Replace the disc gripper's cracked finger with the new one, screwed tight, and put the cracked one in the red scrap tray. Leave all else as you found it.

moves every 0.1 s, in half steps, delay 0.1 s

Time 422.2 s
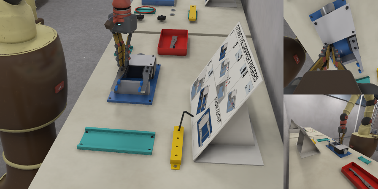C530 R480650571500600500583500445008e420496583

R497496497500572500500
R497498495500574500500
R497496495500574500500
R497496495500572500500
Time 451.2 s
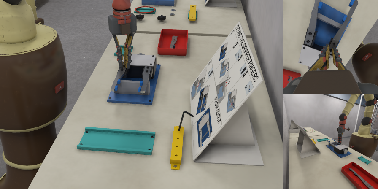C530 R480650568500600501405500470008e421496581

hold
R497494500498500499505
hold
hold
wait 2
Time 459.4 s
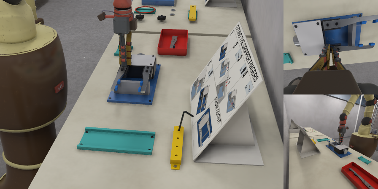C530 R481650570499600500478500402005e421496582

R497480500
R498470499
R497464497500502500521
R500464490502504501500
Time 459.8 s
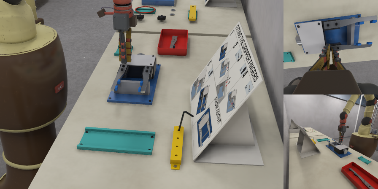C530 R481646570500600500478500403005e418494583

R505466475503508503500
R519470448502512504500
R531476422502514504500
R536480408502516504500
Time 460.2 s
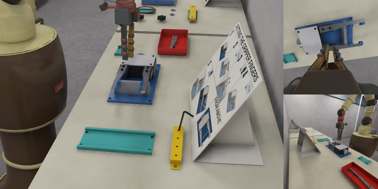C530 R483639562497600501471501404019e417492581

R538482407502516504500
R537484414500514503500
R535488420500512503500
R532492423499510504500
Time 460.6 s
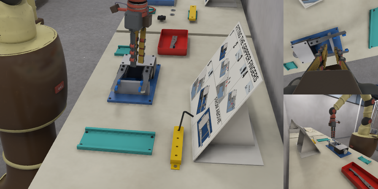C530 R492636543495600504461502408026e423496572

R533494421500510503500
R533494421500512503500
R532492423500512503500
R532492423500510503500
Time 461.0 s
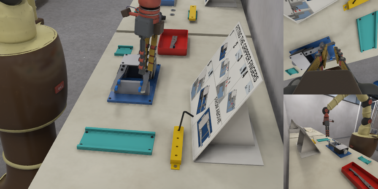C530 R500635526492599506453501412026e431501562

R533490419500510503500
R533492421500512503500
R534492424500512503500
R534494427500512503500
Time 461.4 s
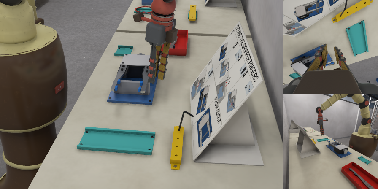C530 R507634511490599508447501415026e438509553

R537496430500512503500
R539498434500510503500
R542500436502510501500
R541506443500508500500
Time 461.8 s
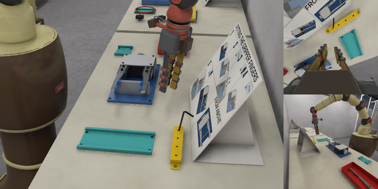C530 R517634494487599511439501421026e445520543

R541512450499506502500
R536516462500504503500
R531518471500504500500
R524516481
